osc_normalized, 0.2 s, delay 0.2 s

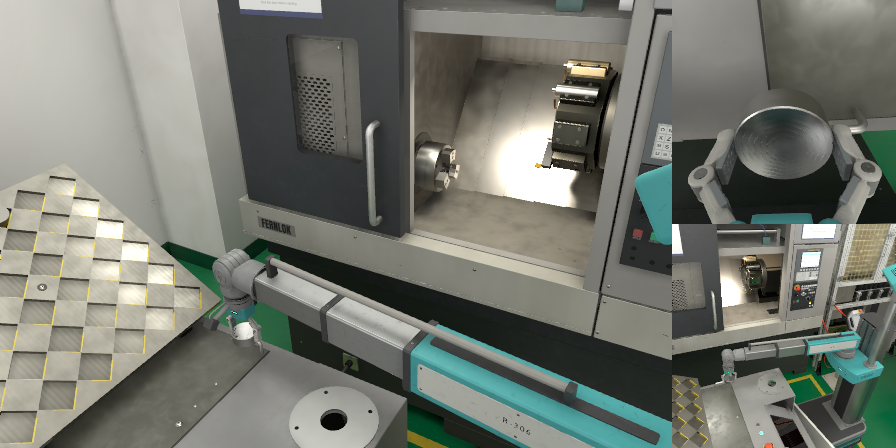R 866 -99 90, 0 -1 -100, 100 -1 0, 63. Camera 58 664 1002, 49 -72 -50, -84 -53 -6

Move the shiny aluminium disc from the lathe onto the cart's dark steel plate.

[0.157, 0.262, -0.001, 0.000, 0.000, 0.000, -0.51]
